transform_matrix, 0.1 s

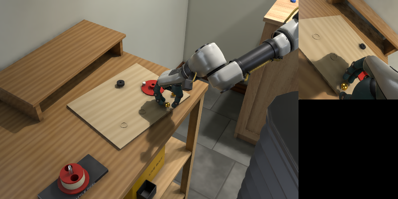R 278 -427 848, 0 0 -100, 82 -57 0, 26, tips 15 26 124, 24 67 125, 6 67 125, -10 40 66, -22 39 59. Camera 433 301 1548, -9 -73 -68, -99 12 1
matrix: 0.568 0.823 0.002 0.278 0.823 -0.568 -0.001 -0.427 0.001 0.002 -1.000 0.848; gripper: 0.026; thumb: 0.015 0.026 0.124; index: 0.024 0.067 0.125; middle: 0.006 0.067 0.125; ring: -0.010 0.040 0.066; little: -0.022 0.039 0.059

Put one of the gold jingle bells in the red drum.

matrix: 0.568 0.823 0.003 0.278 0.823 -0.568 -0.001 -0.427 0.001 0.003 -1.000 0.843; middle: 0.006 0.068 0.125; little: -0.021 0.039 0.059
